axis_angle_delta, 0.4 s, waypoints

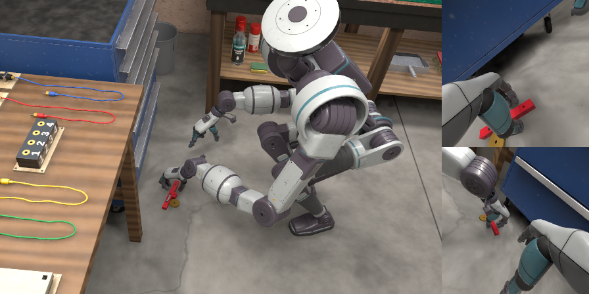R 453 -364 178, -1 0 -100, 99 15 -1, 84, tips 21 -13 151, 22 127 154, 8 54 93. L 621 -218 32, 0 0 -100, -87 50 0, 42, tips 21 -27 153, 30 -90 155, 5 -90 155. Base. Camera 801 1134 1734, -20 -67 -72, -97 21 7

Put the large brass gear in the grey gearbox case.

right thumb: 0.1 0.1 0.0; index: 0.0 0.2 -0.1; middle: 0.0 -0.1 0.0
left position: 0.0 0.0 -1.6; gripper: 4.2; thumb: 0.0 0.0 0.0; index: 0.0 0.0 0.0; middle: 0.0 0.0 0.0
